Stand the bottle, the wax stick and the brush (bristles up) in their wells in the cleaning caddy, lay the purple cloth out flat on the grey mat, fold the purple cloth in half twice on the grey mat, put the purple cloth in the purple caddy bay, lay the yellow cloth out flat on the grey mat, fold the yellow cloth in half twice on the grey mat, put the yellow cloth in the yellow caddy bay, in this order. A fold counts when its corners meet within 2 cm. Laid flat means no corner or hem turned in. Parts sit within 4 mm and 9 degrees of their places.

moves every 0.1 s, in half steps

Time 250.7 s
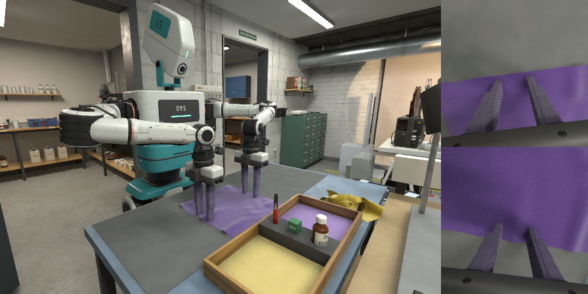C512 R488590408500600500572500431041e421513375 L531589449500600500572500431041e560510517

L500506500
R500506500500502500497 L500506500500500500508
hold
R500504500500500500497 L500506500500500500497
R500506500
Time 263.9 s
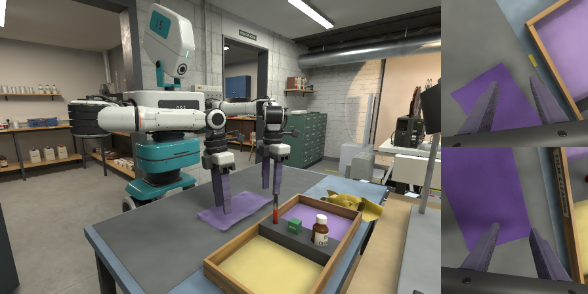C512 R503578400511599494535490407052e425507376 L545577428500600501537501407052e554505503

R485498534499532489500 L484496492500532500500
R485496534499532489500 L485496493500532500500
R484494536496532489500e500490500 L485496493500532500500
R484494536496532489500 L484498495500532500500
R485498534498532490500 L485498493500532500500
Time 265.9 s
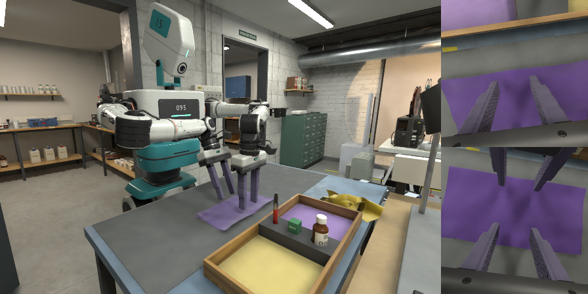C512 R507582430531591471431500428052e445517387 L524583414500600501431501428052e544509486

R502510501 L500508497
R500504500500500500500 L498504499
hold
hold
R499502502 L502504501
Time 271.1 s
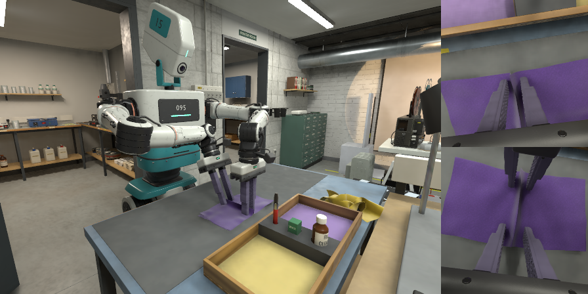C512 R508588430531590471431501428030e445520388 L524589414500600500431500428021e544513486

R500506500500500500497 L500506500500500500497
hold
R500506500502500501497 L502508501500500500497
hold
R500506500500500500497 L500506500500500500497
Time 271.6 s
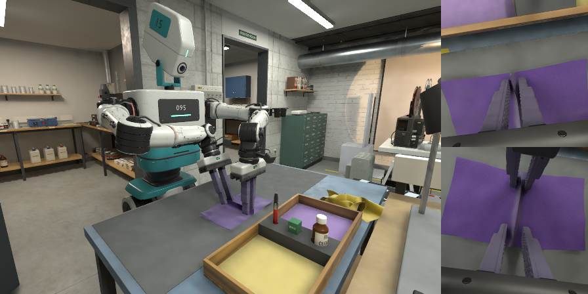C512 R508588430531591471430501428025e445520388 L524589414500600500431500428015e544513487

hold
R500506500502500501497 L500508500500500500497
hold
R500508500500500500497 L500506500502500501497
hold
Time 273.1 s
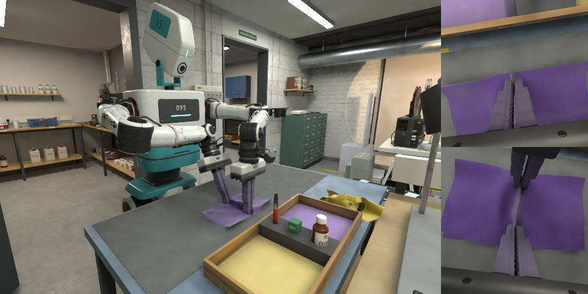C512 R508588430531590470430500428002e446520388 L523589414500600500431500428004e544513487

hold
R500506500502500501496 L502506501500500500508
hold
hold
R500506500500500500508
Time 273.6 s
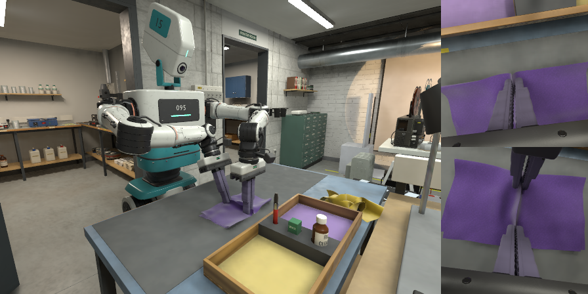C512 R508588430531590470430500428002e446520388 L523589414500600500431500428005e544513487

L500508500
hold
hold
R500508500 L502506501
hold
hold
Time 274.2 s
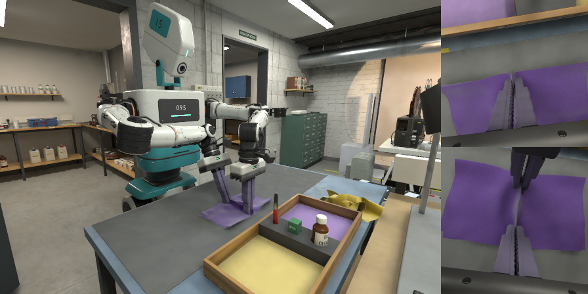C512 R508588430531590470430500428002e446520388 L523589414500600500431500428005e544513487

R500506500
L500508500
hold
hold
R500506500502500501520
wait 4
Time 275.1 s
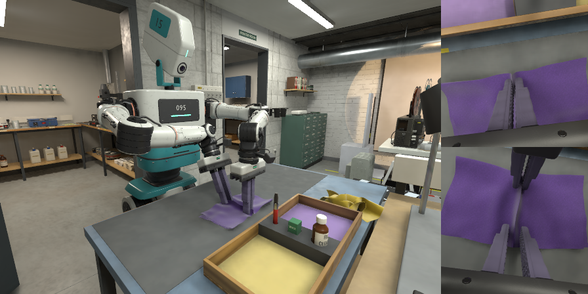C512 R508588431531590470430500428022e446520388 L523589414500600500431501428005e544513486

hold
hold
hold
R500504500
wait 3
R500506500
hold
hold
R500504500
R501498498
R503492497
R506488492497500497500
R512488489495500493500
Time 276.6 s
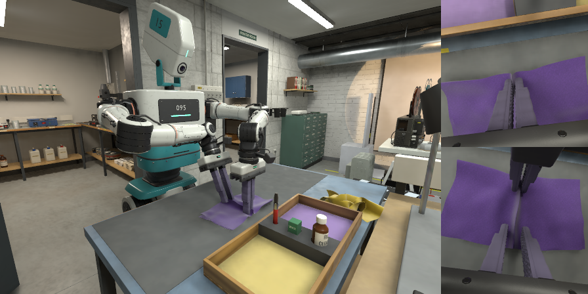C512 R508587430531590470430500428022e446519388 L523589414500600500431501428005e544513486

R510492490497500495500
R508498491497500497500
R505500494
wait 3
R500500500500500500523
hold
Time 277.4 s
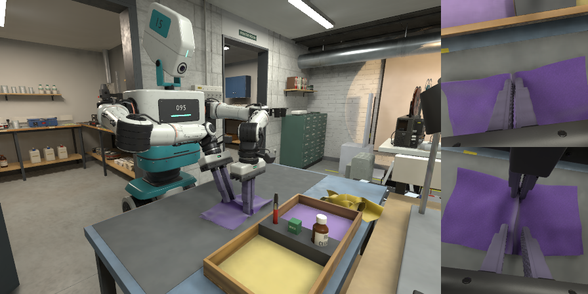C512 R510586428534588468430500428022e446519388 L523589414500600500431501428005e544513486

hold
R501502498
hold
hold
hold
R500504500
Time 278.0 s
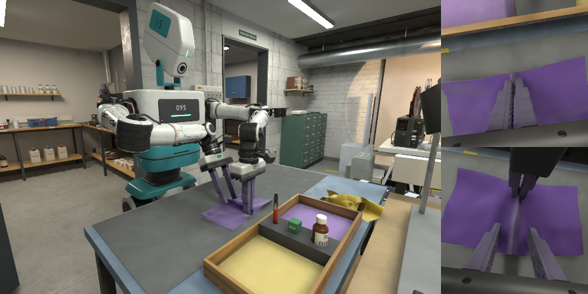C512 R510586428534588468430500428045e446519387 L523589414500600500431501428005e544513486

R500506500
R500508500
R500510500
R501510498
R501508498
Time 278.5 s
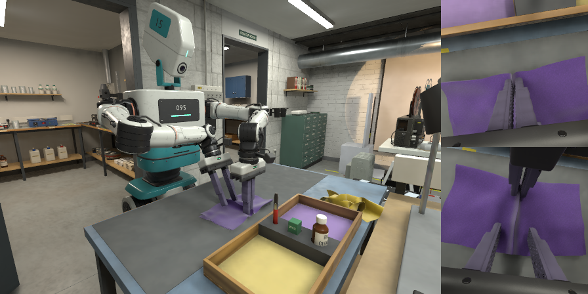C512 R510588428534588468430500428045e446520388 L523589414500600500431501428005e544513486

R500508500
R500508500
R500500500 L500500500
hold
hold
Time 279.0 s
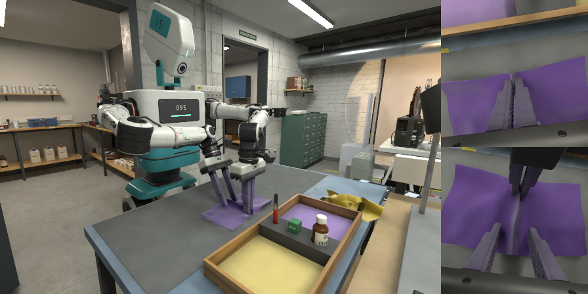C512 R510588428534588468430500428045e446520388 L523589414500600501431501428005e544513486

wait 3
R500502500
R500504500
R500506500
R500508500
L501502498
R498508499500500500500
hold
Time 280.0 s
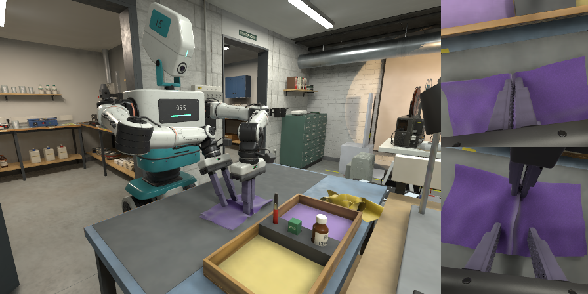C512 R510588428534588467430501428045e445520388 L523589414500600501431501428005e543513486

hold
R500508500502500501497
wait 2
R500508500500500500508
R498508499499500502497
hold
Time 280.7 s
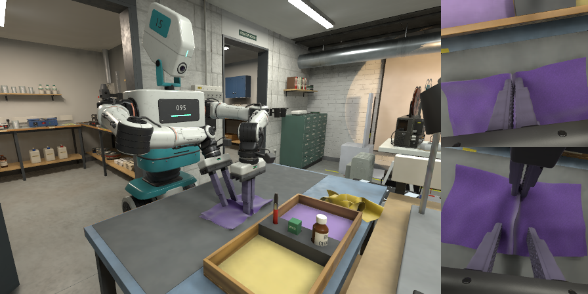C512 R510588428535588467430501428043e446520388 L523589414500600500431501428005e543513486

R498506499502500501500
R498508499502500501508
R498508499500500500497
hold
R498508499500500503500
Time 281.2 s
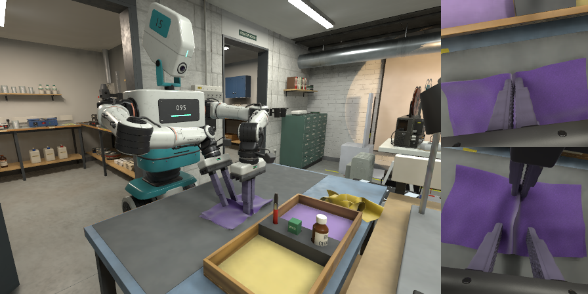C512 R510588428535588467430501428041e445520388 L524589414500600500431501428005e543513486

hold
R498508499502500501497
hold
R498508499499500502497
hold
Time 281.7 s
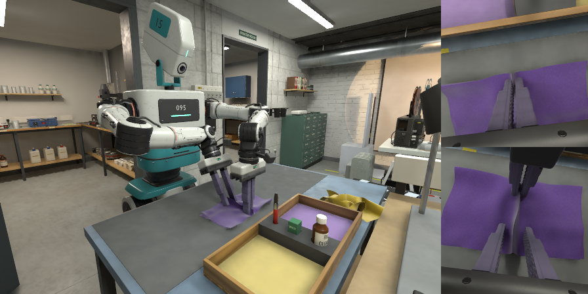C512 R510588428535588468430501428032e445520388 L523589414500600500431501428005e543513486

R498506499502500501497
R498508499502500501500
R497508500499500502497
hold
R498508499502500501497
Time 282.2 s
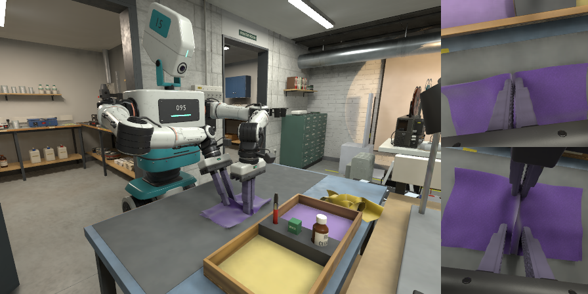C512 R510588428535588467431500428026e446520388 L524589414500600500431501428005e543513486

hold
R498508499500500503497
hold
R498508499500500500497
hold
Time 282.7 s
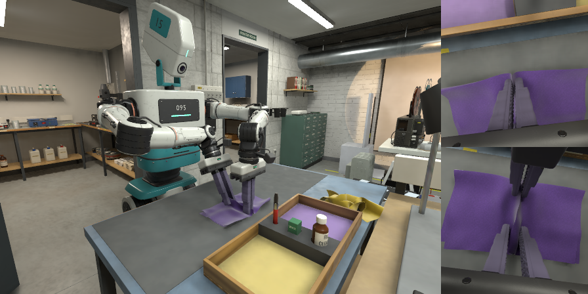C512 R510588428535588467431501428018e445521388 L524589414500600500431501428005e543513486

R498506499500500503497
R498508499
R498508499500500503497
hold
R496508499500500500497
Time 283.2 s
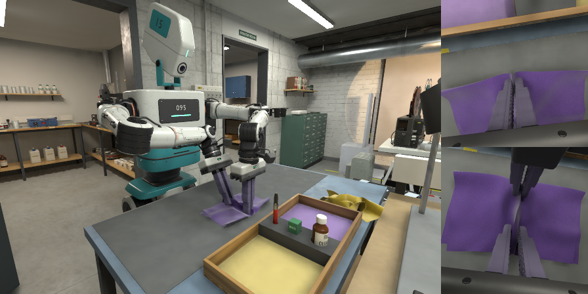C512 R510588428534588468431500428013e446520388 L524589414500600500431501428005e543513486

hold
R497508497500500503497
R498508499
R500508500500500503497
hold
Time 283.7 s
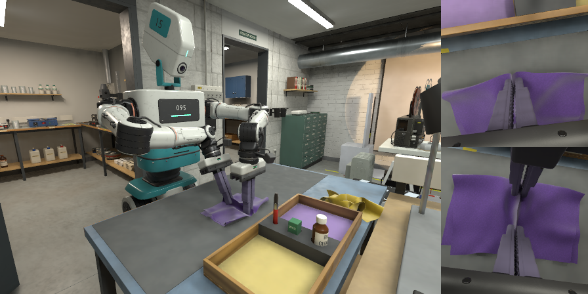C512 R510588428534588467431500428003e445520388 L523589414500600501431501428005e543513486

hold
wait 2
R497506500500500500508
hold
R498508499
R500508500502500501508
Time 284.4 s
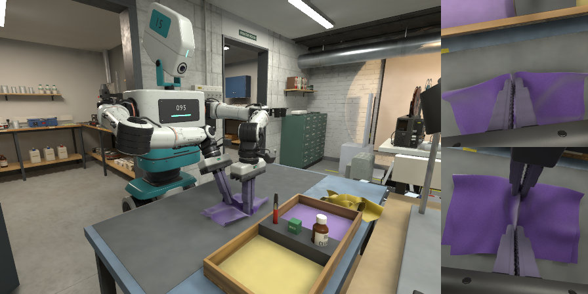C512 R510588428535588467431500428003e446520388 L524589414500600501431501428005e543513486

hold
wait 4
R498508499502500501540
R498506499502500501540
R500506500502500501540
R500506500500500500540
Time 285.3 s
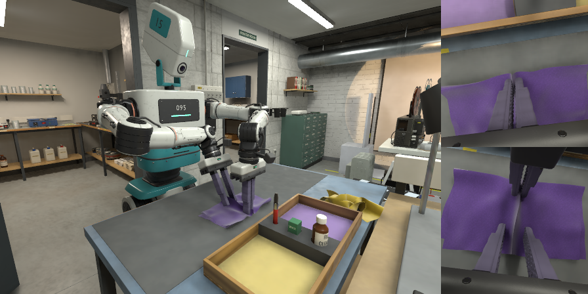C512 R510588428534588468431501428041e445521388 L524589414500600501431501428005e543513486

R497506500499500502540
R497506500499500502540
R498506499502500501540
R500506500502500501536
hold
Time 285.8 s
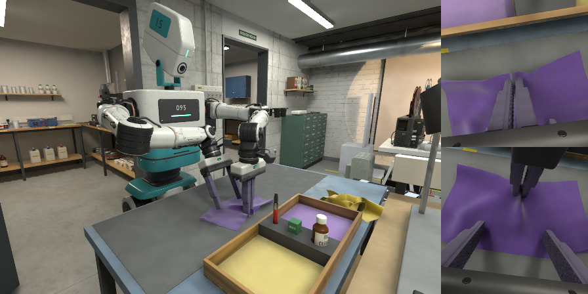C512 R510588428534588467431501428100e445521388 L523589414500600501431501428005e543513486

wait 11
R497502500
R497498500
R498492499
R500488497
hold
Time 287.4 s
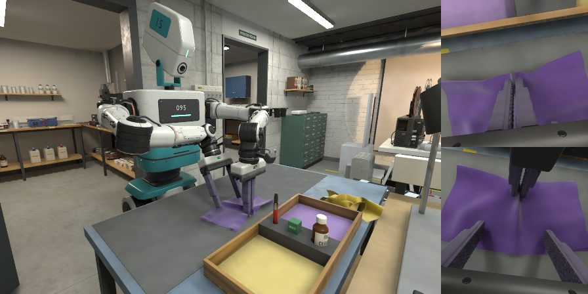C512 R510587428534588467430500428100e445520387 L524589414500600501431501428005e543513486

R501498498
hold
hold
R500500500500500500494
R499500502
hold
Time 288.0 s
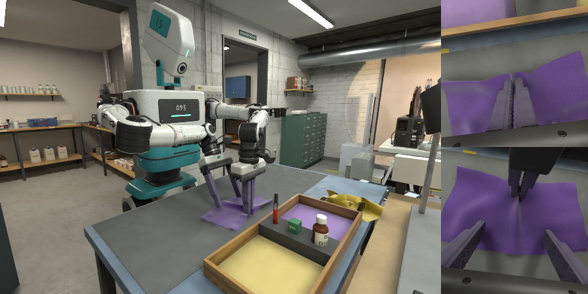C512 R510586428534588467430500428098e445520387 L524589414500600501431501428005e543513486

R497498500500500500494
R496496499
R497498500500500500494
R499504502
R499508502500500500494
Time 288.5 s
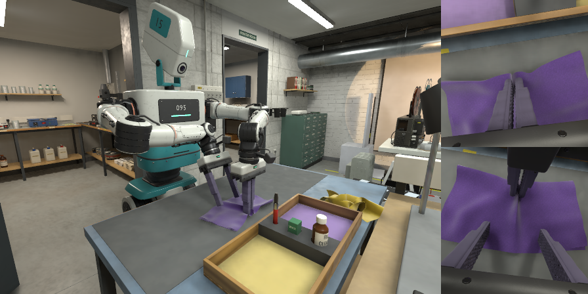C512 R509586428534588468431500428082e445520387 L524589414500600501431501428005e543513486

R498510499
R498508499500500500494
R500508500
R500508500
R500506500
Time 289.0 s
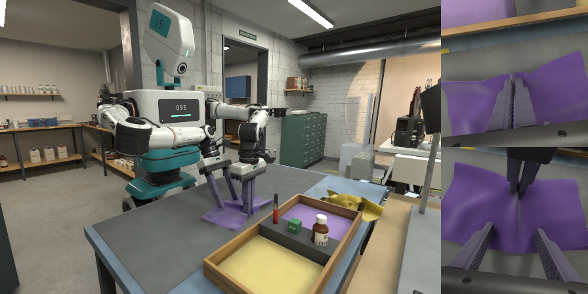C512 R509588428534588467430500428070e445521387 L524589414500600501431501428005e543513486

R500506500
R500500500 L500500500
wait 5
R500502500
R500504500
hold
R500506500
hold
hold
R500506500500500500497
R500506500500500500496
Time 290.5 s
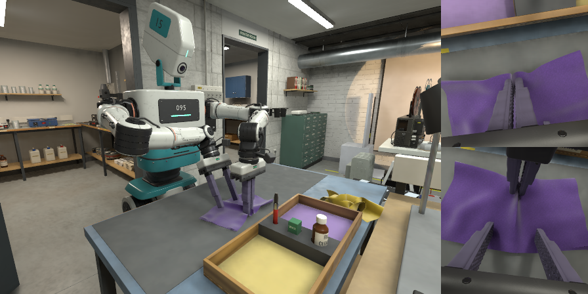C512 R509588428534588467430500428070e445521387 L523589414500600500431501428005e544513486

R500506500500500500508
R500506500500500500508
R500506500502500501497
hold
hold
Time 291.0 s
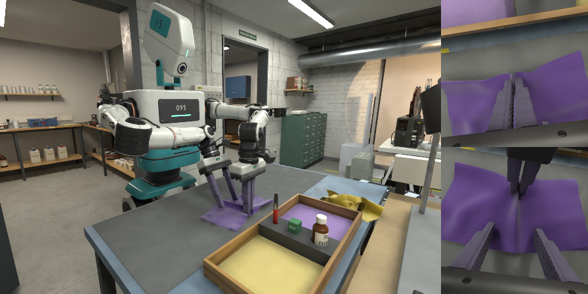C512 R509588428534588467430500428067e445521387 L523589414500600500431501428005e544513486

hold
R498506499500500500497
hold
R500506500500500500497
hold
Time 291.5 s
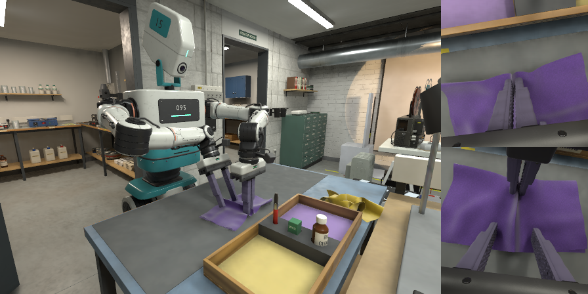C512 R509588428535588467431500428058e445521387 L523589414500600500431501428005e544513486

R500508500502500501497
hold
R498506499502500501497
hold
R500506500500500500497
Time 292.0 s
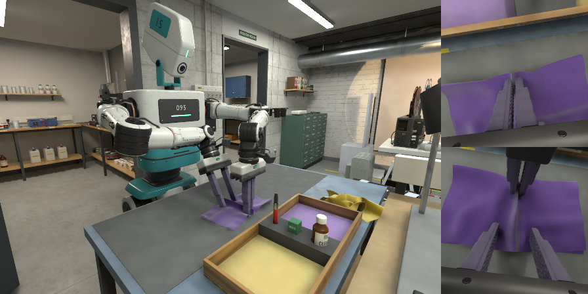C512 R509588428534588468431501428052e445521387 L524589414500600500431501428005e544513486

hold
R499506502500500500497
hold
R500506500502500501497
hold
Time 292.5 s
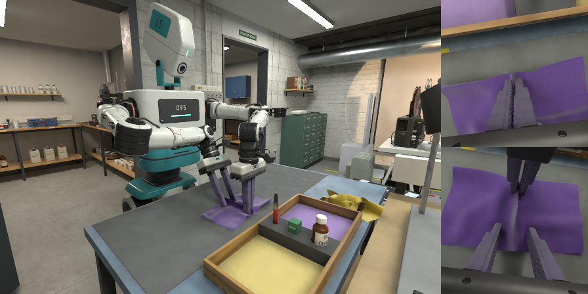C512 R509588428534588467430500428044e445521387 L523589414500600500431501428005e544513486

R500506500502500501497
hold
R498506499500500500497
hold
R500506500500500500497
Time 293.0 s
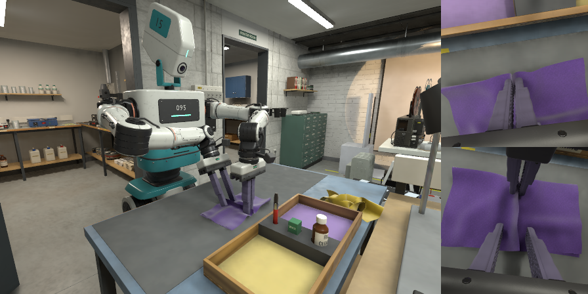C512 R509588428535588467431501428038e445521387 L524589414500600500431501428005e544513486

hold
R500508500502500501497
hold
R498506499502500501497
hold
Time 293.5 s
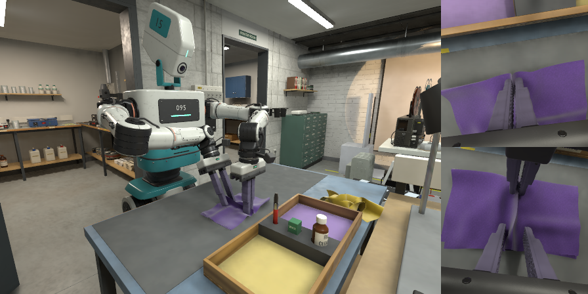C512 R509588428534588468431501428030e445521387 L524589414500600500431501428005e544513486

R500506500500500500497
hold
R499506502500500500497
hold
hold
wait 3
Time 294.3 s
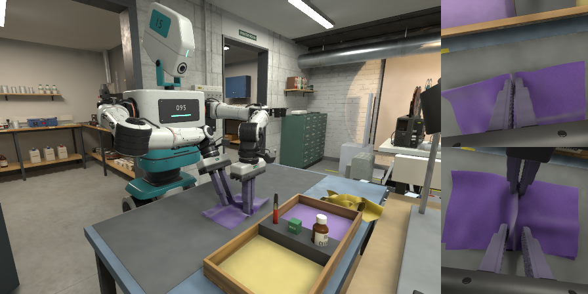C512 R509588428535588467430501428025e445521387 L524589414500600500431501428005e544513486

R500508500500500503504
hold
R500506500502500501500
R500506500502500501497
hold
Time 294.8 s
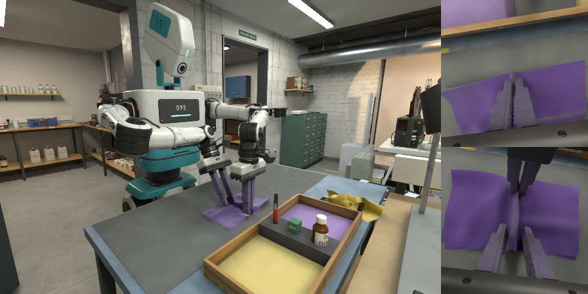C512 R509588428534588467430500428028e445521387 L523589414500600500431501428005e544513486

R498506499500500500500
R498506499500500500508
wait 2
R499502502
R499498502
R500494500
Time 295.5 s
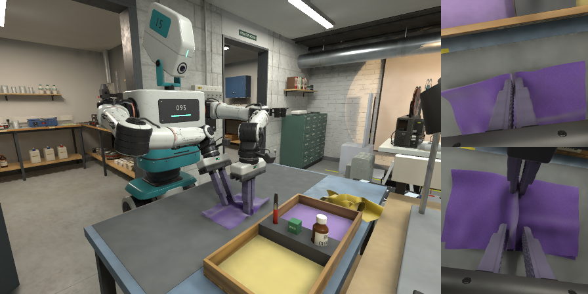C512 R509588428534588467430500428026e445521387 L524589414500600501431501428005e544513486

R501492498
hold
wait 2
R500500500500500500497
hold
hold
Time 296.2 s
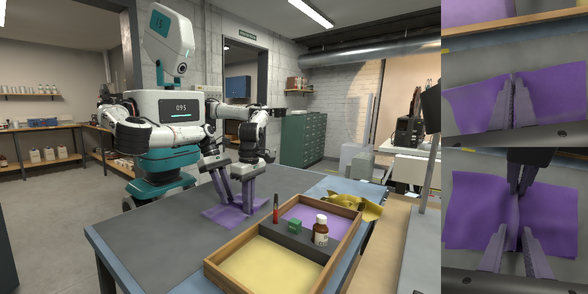C512 R509587428534588467430500428024e445520387 L524589414500600501431501428005e544513486

hold
R500500500500500500497
hold
R500500500500500500497
hold
